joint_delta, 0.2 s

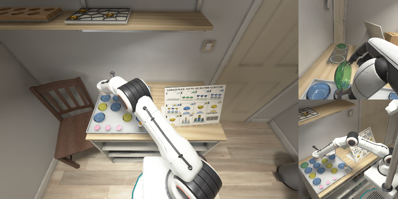R joints -41 58 70 -93 109 135, 695 222 138, 52 -36 -77, -18 -93 32, 59, tips 21 11 177, 22 119 178, 9 64 89, -14 61 80, -31 59 72. Torso joints 586. Base. Head 0 50. Camera 19 159 828, 64 0 -77, 0 -100 0

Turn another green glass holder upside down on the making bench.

R529511479517501553485t501514500i500487500m500500500r499500500l501499500 B500500500
